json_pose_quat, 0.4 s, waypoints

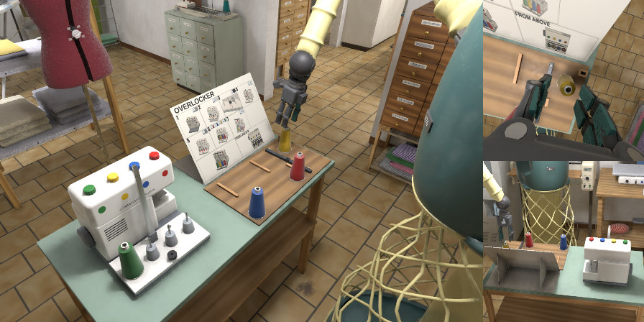R 566 -389 163, 16 -7 -98, -42 -91 -1, 52. Camera 402 704 794, 24 -76 -61, -95 -30 0
{"arm": {"position": [0.566, -0.389, 0.163], "rotation": [0.015, 0.973, -0.216, 0.087], "gripper": 0.052}}

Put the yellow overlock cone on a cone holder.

{"arm": {"position": [0.564, -0.398, 0.152], "rotation": [0.019, 0.972, -0.216, 0.086]}}
